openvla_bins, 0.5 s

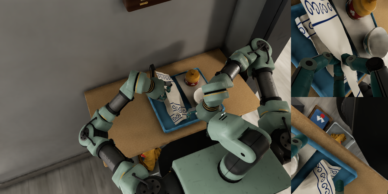R 244 111 973, 5 54 84, -85 46 -25, 116, tips 0 -66 147, 57 33 147, -57 33 147. L 95 -23 1073, 54 14 83, 71 -60 -36, 0, tips 0 10 144, 7 -2 144, -3 -3 142. Base. Camera 1006, -5 -54 -84

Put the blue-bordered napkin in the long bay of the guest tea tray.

128 128 128 128 128 128 210 128 128 128 128 128 128 128 128 128 143 114 118 113 95 151 0 128 128 128 128 128 128 128 128 128 128 128 128
